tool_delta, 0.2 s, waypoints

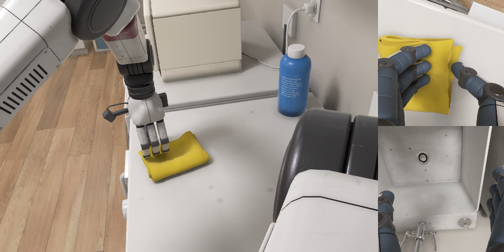R 66 354 104, 0 100 0, -11 0 99, 126, tips 0 -75 145, 23 74 147, 0 74 147, -23 74 147. L -144 560 708, 0 100 -3, -33 3 94, 27, tips 0 23 145, 23 -22 147, 0 -21 146, -23 -22 147. Camera 901, -6 58 81, 100 9 0

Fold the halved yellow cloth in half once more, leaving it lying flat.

R500500500 L500500507500500500500t500500500i500500500m500500500r500500500
